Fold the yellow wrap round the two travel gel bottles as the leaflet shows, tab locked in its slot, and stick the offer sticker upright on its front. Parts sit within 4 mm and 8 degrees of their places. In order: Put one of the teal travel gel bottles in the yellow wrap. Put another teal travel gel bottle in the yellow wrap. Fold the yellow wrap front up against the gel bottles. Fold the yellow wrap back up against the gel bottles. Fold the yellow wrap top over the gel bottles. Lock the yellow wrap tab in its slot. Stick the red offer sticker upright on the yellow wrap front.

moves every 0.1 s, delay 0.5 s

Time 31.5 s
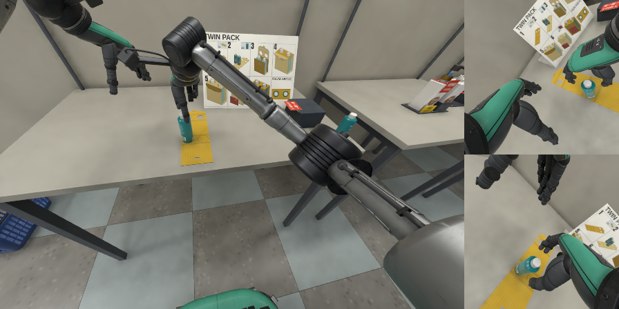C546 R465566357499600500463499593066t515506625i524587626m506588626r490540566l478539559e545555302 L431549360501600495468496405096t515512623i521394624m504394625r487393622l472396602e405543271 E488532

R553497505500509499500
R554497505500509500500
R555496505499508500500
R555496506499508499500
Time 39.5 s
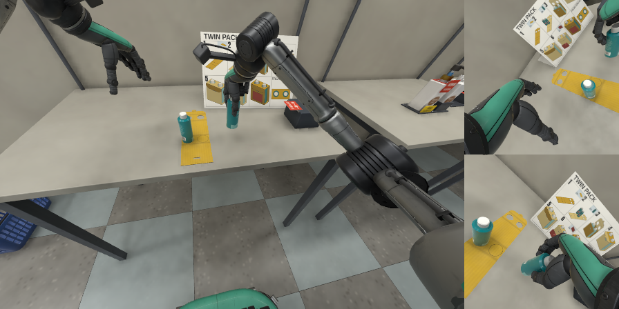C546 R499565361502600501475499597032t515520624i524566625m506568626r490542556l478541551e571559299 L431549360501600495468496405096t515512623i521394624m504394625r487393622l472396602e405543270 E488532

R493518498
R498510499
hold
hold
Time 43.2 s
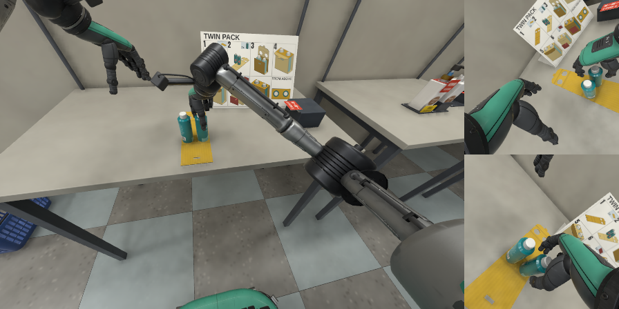C546 R476575359501600503460498592059t515510625i523583625m507584625r490540565l478539558e555562300 L431549360501600495468496405096t515512623i521394624m504394625r487393622l472396602e405543270 E488532

R506504455 L528520533
R505512458500501500500 L527520532
R503513466500501500500 L521516527
R502510476 L515511520
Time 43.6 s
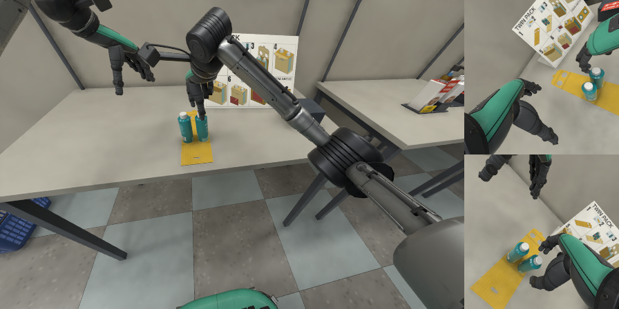C546 R477563352500600505462496592059t515510625i523583625m507584625r490540566l479540559e556557302 L434551363501600495468496405096t515512623i521394624m504394625r487393622l472396602e408543272 E488532

R501506487 L508505510
hold
R499500499500500500500
hold
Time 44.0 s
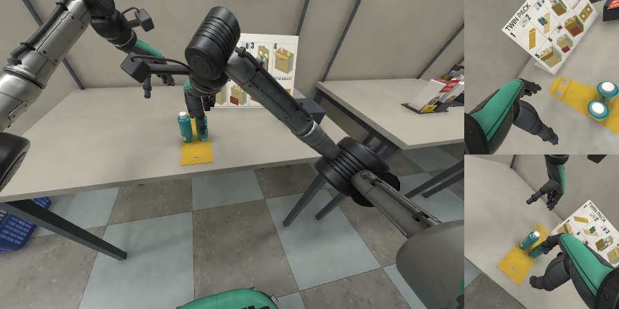C546 R479563333499600507463493593059t515510625i523583625m507584625r490540566l479540559e561563299 L445559376501600494468495406096t515512623i521394624m504394625r487393622l472396602e422539279 E488532

hold
Li499500500m500507500r500502500
Li497500500m500533494r500520501l501508504
Li495500500m501555473r501552487l503537506
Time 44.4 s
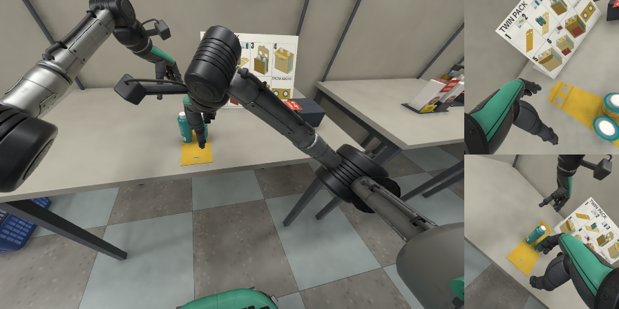C546 R480566327498600507464493593059t515510625i523583625m507584625r490540566l479540559e561565298 L449562381501600495468495406096t515512623i521394624m504394625r487393622l472396602e430536282 E488532

Li495500500m502550457r502562457l507561486
Lm502527461r502541447l506553460
Ll505526456
Lm500502493r501501488l501503474
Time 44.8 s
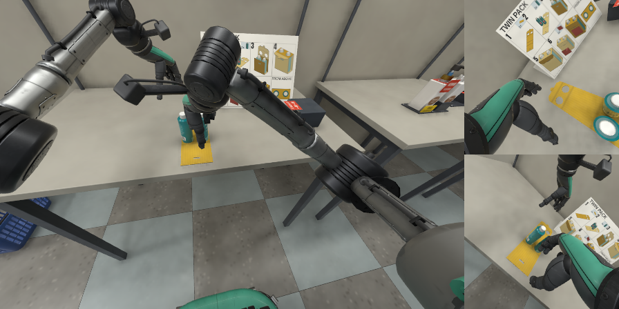C546 R480566327498600507464493593059t515510625i523583625m507584625r490540566l479540559e561565298 L449562381501600495468496405096t515512623i521394624m504399625r488395622l472396602e430536281 E488532

Lm500501495r500500498l500500492
Lr500500498l500500498
Rt500499500i500501500m500499500 Lr500500498l500500498
Rt500495501i498507501m499489497 Lm500500499r500500498
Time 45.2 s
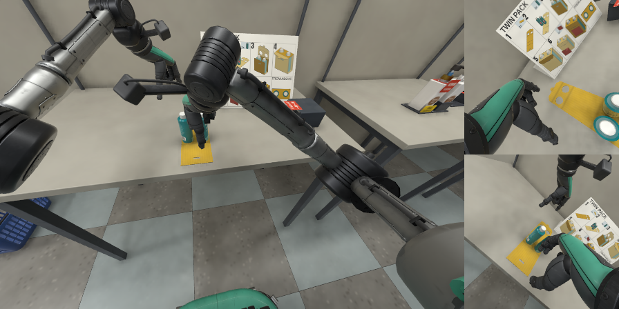C546 R480566327498600507464493593059t515510625i523583625m507584625r490540566l479540559e562565298 L449562381501600495468496405072t515512623i515395624m506455582r489460575l479461579e430536281 E488532

Rt500487500i495514500m498468479 Lr500500498l500500498
Rt500482499i494516499m499463461 Ll500500498
Rt500483498i494515498m501475457
Rm501491475
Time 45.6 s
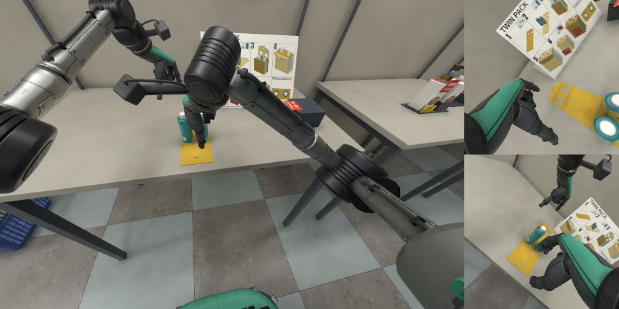C546 R480566327498600507464493593059t515510625i523583625m507584625r490540566l479540559e562565298 L449562381501600495468496405072t515512623i515395624m506457575r490460568l479461563e430536281 E488532

Rm501497491
Rm500500495
Rm500500496
hold
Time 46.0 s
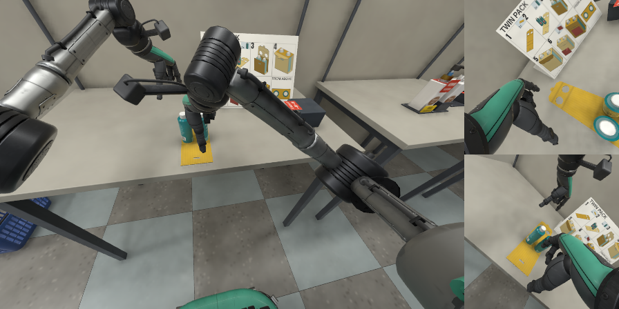C546 R480566327498600507464493593064t515494625i518600625m505548595r490540566l479540559e562565298 L449562381501600495468496405072t515512623i515395624m506457575r490460566l478461560e430536281 E488532

R499504500t500509501i499496501 L501503501t500496501i500510502
R497512501t500515501i499490501 L502513501t500490501i500516501
R495522502t500515499i500488501 L505526502t500489501i500516497
R492532503t500512494i500491499e504511494 L506536502t500489500i500512491
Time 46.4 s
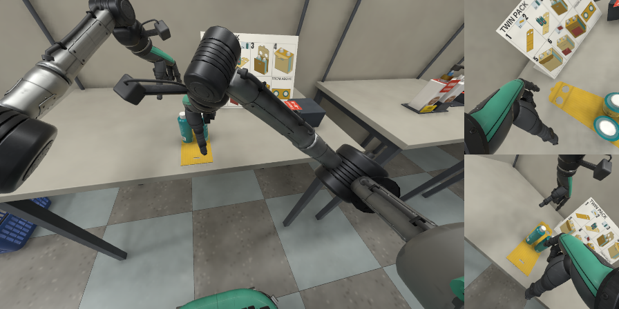C546 R480566327498600507464493593071t515488623i516604624m506543576r490540566l479540559e562565298 L449562381501600495468496405072t515512623i515395624m506457575r490460566l478461560e430536281 E488532

R490539504t500512487i500491491e504513493 L509542503t500490495i500505492
R489541505t501511485i501489484e502514492 L509543503t500488488i500503492
R490537504t501510488i501489484 L508540502t500492489i500503493
R492527503t501511494i501490490 L505531502t499497494
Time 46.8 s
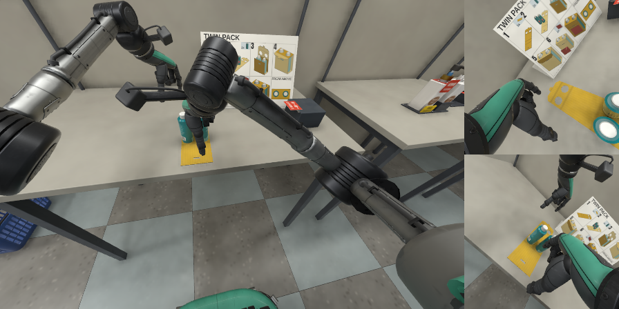C546 R479569328498600507464493593056t515499624i515596626m506543575r490540566l479540559e562566298 L449566382501600495468496405058t515505624i515408625m506457575r490460566l478461560e430537282 E488532

R494517501i501490497 L504521501t499498498i500502499
R497508501t501504499i501494499 Lt500499497i500500499
Ri500495500 L501502499
Ri500497500 Lt500499497i500500499
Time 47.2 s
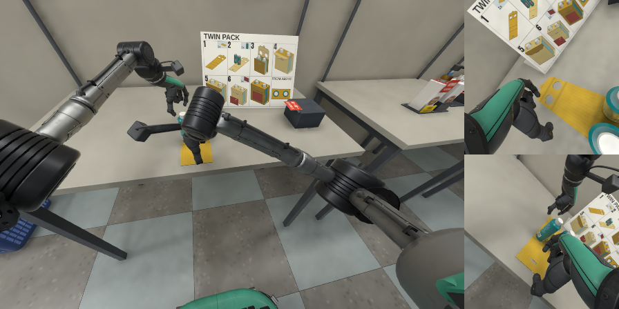C546 R475586329499600507464493593032t516515610i516581614m506543574r490540566l479540559e563572295 L453584383501600495468495405038t516490617i515417614m506457575r490460566l478461560e431546281 E488532

hold
Ri500499500
Rt500502500i501496499m500500499r500500499
R501504499i500499500m500501500 L500504500
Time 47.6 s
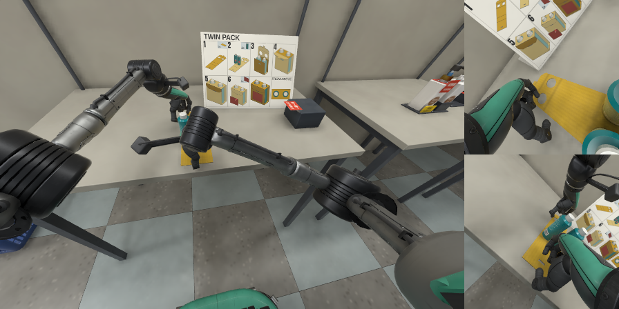C546 R472592330498600507464493593018t517524606i517570607m506543574r490540566l479540559e562575293 L454591383501600495468496405034t515487611i515420611m506457575r490460566l478461560e433549281 E488532

R501510499t500503500i501497499 L500511501
R501514500i500502500m500500501 L500515500
R501514500 L500514500
R500510501r500500501 L499509498
R500504503 L500503495
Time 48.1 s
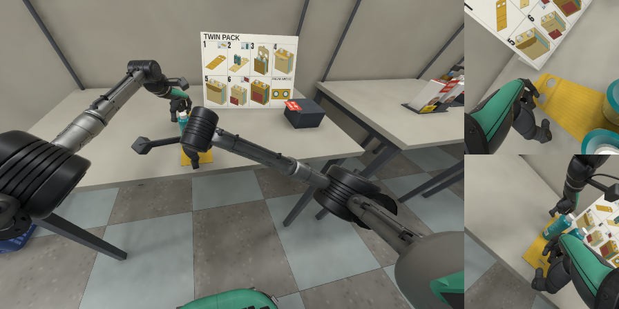C546 R473592330498600507464493593016t517524606i517567608m506543574r490540566l479540559e562575293 L454591383501600495468496405033t515486609i515420610m506457575r490460566l478461560e432550281 E488532

R499500504 L500501493
R499500505t500499501i499500501 L501501494
R499500505 L501501495
R499500504 L501501495
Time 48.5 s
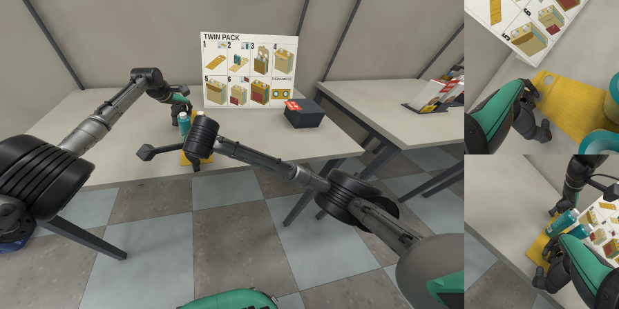C546 R473597330498600507464493593014t517527606i518567607m506544575r490540566l479540559e564577292 L454597384501600495468496405033t515486609i515420610m506457575r490460566l478461560e433551281 E488532

R499499503 L501500496
R500496503 L501497498500500500500
R500494503 L501494499i501506500
R500492502t499502499 L501492499501501501500
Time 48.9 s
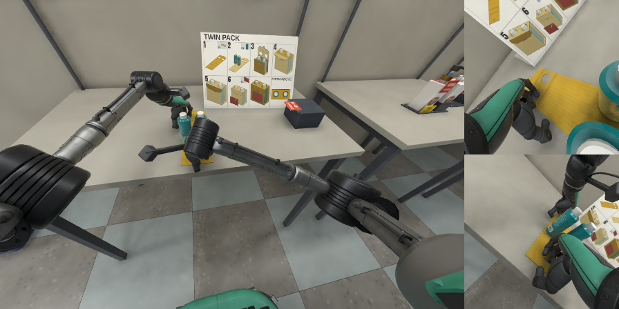C546 R473598332498600507464493593014t517527606i518568607m506543575r490540566l479540559e563577292 L454597382501600496468496405034t515486609i515419610m506457575r490460566l478461560e430555279 E488532

R499490502t499503498 L502489498502503501500i501508499e493496499
R499488503502500500500 L502487496502504500500i501508499
R500487504503501501500t499504497 L500485496503507500500i501509498
R500488504504501501500t499505497 L500485495503511501500
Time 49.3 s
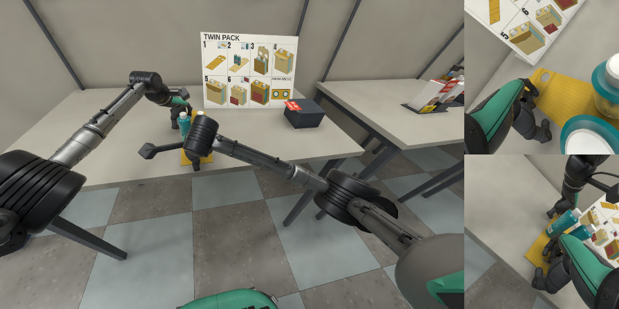C546 R472598333499600507463493593016t518524608i517568608m506543575r490540566l479540559e563577292 L454597380501600496468496405036t515486609i515415611m506457575r490460566l478461560e428556278 E488532

R500488505t499506497 L499486494505513501500i501510498
R500488506503500501500 L500487493507513502500i502511498
R499487508504500501500t499506497 L500490492508513503500i502511498
R499487509504500501500t499507498e500492505 L501491492509513503500i502511498
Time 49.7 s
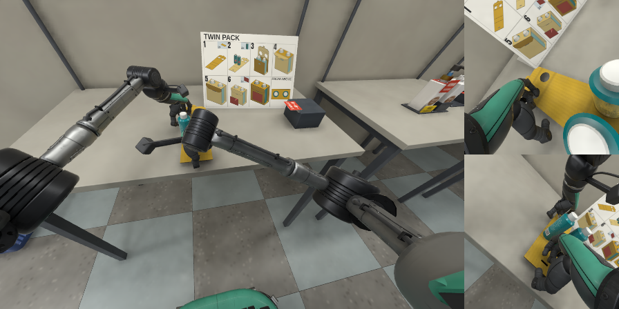C546 R472594333499600507463493593017t518523608i517568608m506543575r490540566l479540559e562575293 L454593380500600499466499406035t515486609i515416611m506457575r490460566l478461560e425555278 E488532

R499487510504500501500t499507498 L501493491510512504500
R499489511504500500500t499506498 L501494491512512505500
R499491510504501500500 L501495490512512506500
R499493509t500505500 L501497491510510505500
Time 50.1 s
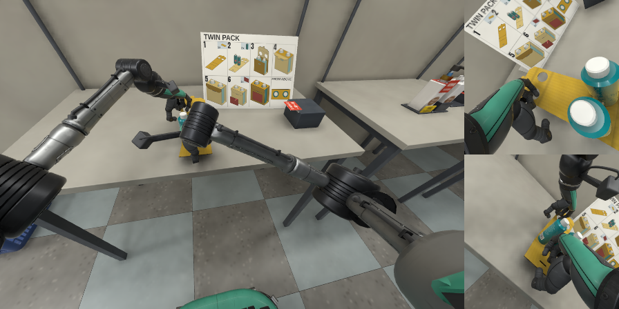C546 R472589334497599512464488592017t517524607i517568608m506543575r490540566l479540559e562574294 L453586379498600507452505413035t515486609i515417611m506457575r490460566l478461560e421556276 E488532

R500498505 L501502495503505503500
R500504500t500502502 L501507500495499499500
R501509497499500500500t501501502 L501510503491495497500
R501510496497500500500 L501511504490494497500
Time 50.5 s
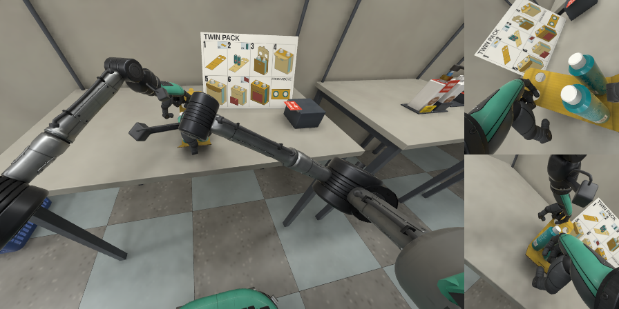C546 R471583338496598518464482591014t517527604i517568608m506543575r490540566l479540559e561571296 L453581377495597524438516423033t515486609i515420610m506457575r490460566l478461560e414560272 E488532

R502511497497500499500t501501503 L501511504490494497500
R501511497498500499500t501501503 L502511503490494497500i501507499
R501510498498500499500t501501502 L502511503491494498500
R501510498497500500500 L502512503491494498500
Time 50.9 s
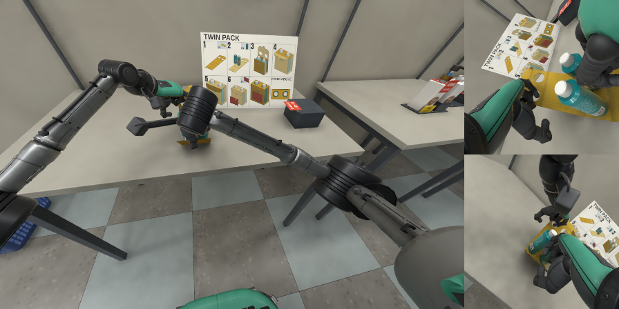C546 R471581339496598520464480591011t516529604i517568608m506543575r490540566l479540559e561570296 L453579376494595531433519428033t515486609i515421610m506457575r490460566l478461560e411562270 E488532

R502510497497500500500 L502512504491493498500
R502511496497500499500t501504499 L502513504491492499500
R501509496 L502511503493493499500i501507500
R501506496499500500500t501505498 L502507503495496500500
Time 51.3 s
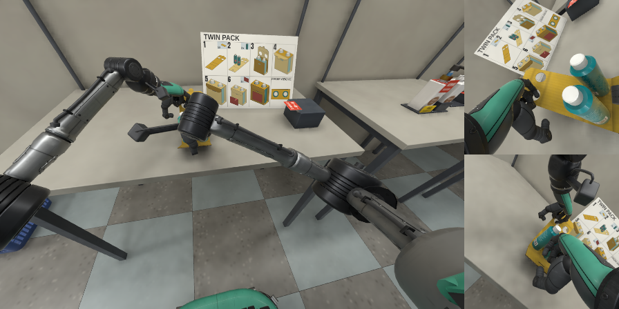C546 R471584336497599516464484592014t517526607i517568608m506543575r490540566l479540559e561572295 L453582378497598519442513420033t515486609i515421610m506457575r490460566l478461560e416559274 E488532

R501503496499501500500 L501503503497498500500
R500501496t500504498 L501501503498498500500i501505499
L500500502i501503499
R500500498
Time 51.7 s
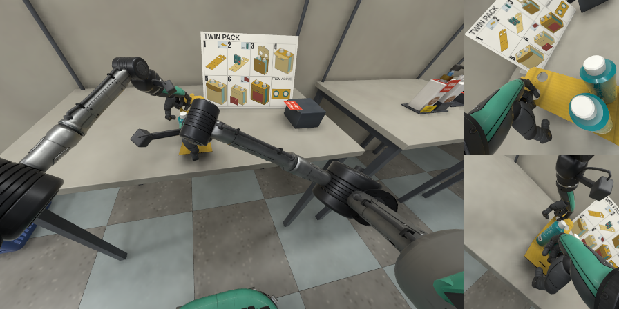C546 R472588334497599512464488592016t517525608i517568608m506543575r490540566l479540559e562573294 L453586379499600507452505413033t515486609i515420610m506457575r490460566l478461560e421556276 E488532

Li500499500
Rt499498500 Li499498500
Rt499497501 Li499497500
R505499499503502501500 L500492500i499496500
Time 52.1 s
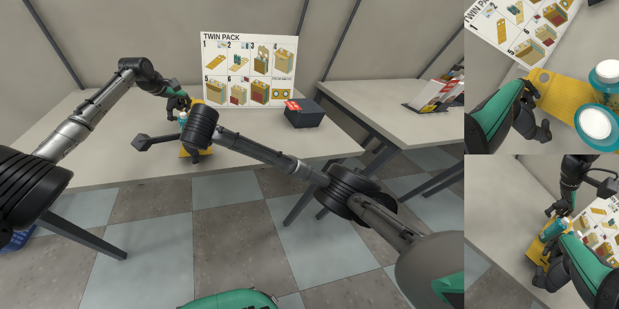C546 R473590332498599511464489593012t518528606i517568608m506543575r490540566l479540559e562574293 L454588381500600501456501410031t515486609i516424610m506457575r490460566l478461560e425554278 E488532

R511496498507505503500 L500481499501501500500
R515498498508506503500t500499500 L500470496
R515502499508505502500 L499465492502501501500
R514507500507503502500e519502494 L499460488502501501500
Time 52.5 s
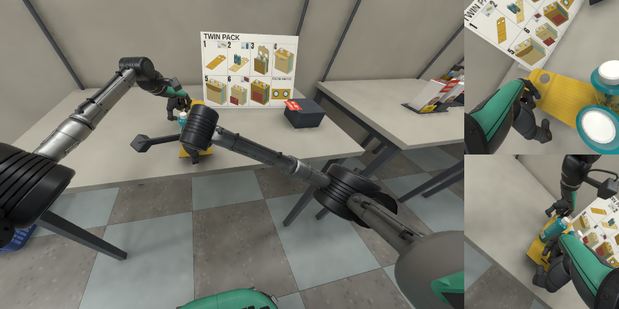C546 R473590332498599511464489593011t518529606i517568608m506543575r490540566l479540559e562574293 L454588381500600501457501410031t515486609i516424610m506457575r490460566l478461560e426553279 E488532

R512509500506501501500 L500455484502501500500
R509509504505500501500 L511464479502502500500
R504509509 L525483474502502501500e487506493
R501506513501500500500 L531500474502502501500
